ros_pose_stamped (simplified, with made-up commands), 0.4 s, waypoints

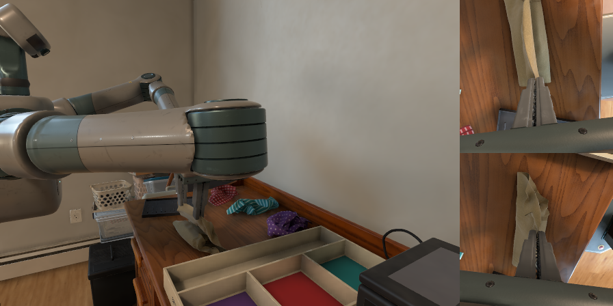R 468 -207 104, 0 21 -98, -100 0 0, 3. L 476 -61 91, 0 -11 -99, -100 0 0, 2. Base. Camera 158 -876 423, 52 84 -18, 85 -52 2
right_pose: {position: {x: 0.4683, y: -0.2065, z: 0.1038}, orientation: {x: -0.704, y: 0.702, z: 0.076, w: 0.075}}
right_gripper: {position: 0.0029}
left_pose: {position: {x: 0.4763, y: -0.0606, z: 0.0913}, orientation: {x: 0.705, y: -0.707, z: 0.037, w: 0.040}}
left_gripper: {position: 0.0019}
base: {forward: 0.0000, left: 0.0000, turn_left: 0.000}

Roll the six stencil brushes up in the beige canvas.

right_pose: {position: {x: 0.4451, y: -0.2065, z: 0.0860}, orientation: {x: -0.704, y: 0.701, z: 0.079, w: 0.080}}
right_gripper: {position: 0.0055}
left_pose: {position: {x: 0.4541, y: -0.0605, z: 0.0782}, orientation: {x: 0.702, y: -0.708, z: 0.080, w: -0.005}}
left_gripper: {position: 0.0023}
